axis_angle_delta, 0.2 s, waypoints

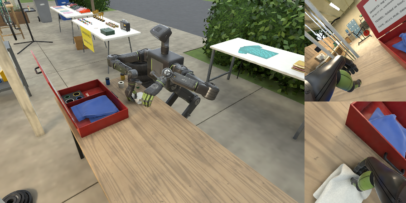R 332 17 19, -46 -1 -89, 89 3 -46, 7, tips 16 38 123, 21 60 125, 4 60 125, -13 57 122, -28 58 109. L 431 335 205, 33 5 -94, -93 -17 -34, 24, tips 15 -27 125, 21 -66 125, 4 -66 125, -12 -67 122, -28 -68 110. Base. Camera 959 1114 890, -48 -66 -58, -81 59 0

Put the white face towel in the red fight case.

right position: -0.2 0.0 0.7; rotation: -0.50 0.83 0.24 0.1; gripper: 0.0; thumb: 0.1 1.1 -0.4; index: 0.0 -0.8 -0.2; middle: 0.0 -0.3 -0.1; ring: 0.0 0.0 0.0; little: 0.0 -0.1 0.0
left position: 0.0 0.0 0.0; gripper: 2.4; thumb: 0.0 0.0 0.0; index: 0.0 0.0 -0.1; middle: 0.0 0.0 0.0; ring: 0.0 0.0 0.0; little: 0.0 0.0 0.0
